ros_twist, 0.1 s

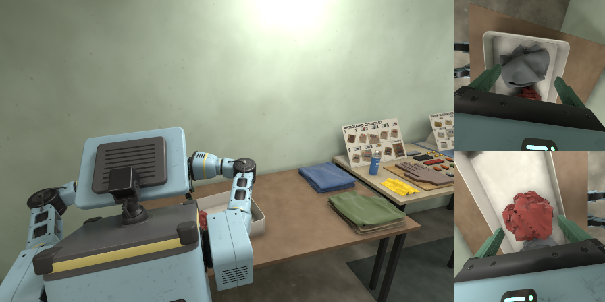R 497 -138 270, 10 -19 -98, -100 0 -10, 110. L 499 148 271, 10 20 -97, 99 0 10, 110. Base. Camera -442 -204 906, 91 -12 -40, -17 -98 -9

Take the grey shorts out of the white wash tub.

right_twist: {linear: {x: 0.000, y: 0.000, z: 0.000}, angular: {x: 0.00, y: 0.00, z: 0.00}}
right_gripper: {position: 0.110}
left_twist: {linear: {x: -0.034, y: 0.064, z: -0.167}, angular: {x: 0.06, y: 0.17, z: 0.23}}
left_gripper: {position: 0.078}
cmd_vel: {linear: {x: 0.000, y: 0.000}, angular: {z: 0.00}}
